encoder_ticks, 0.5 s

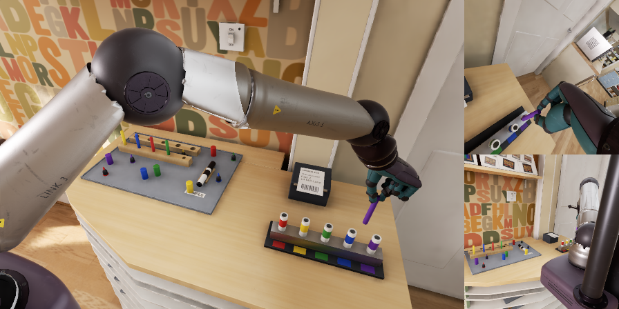R joints 49 56 -3 54 -8 34 16, 527 -570 213, 0 0 -100, 48 -88 0, 1, tips 15 34 124, 17 55 126, 6 45 62, -10 43 56, -22 42 50. Torso joints 705. Base. Camera 18 -400 643, 76 26 -59, 32 -95 0
2604,2684,2015,2657,1959,2437,2234,1,15,34,124,17,55,126,6,45,62,-10,43,56,-22,42,50,705,0,0,2048

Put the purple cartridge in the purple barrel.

2632,2738,2013,2583,1967,2452,2225,0,17,44,121,18,44,122,6,45,62,-10,42,57,-22,42,50,705,0,0,2048
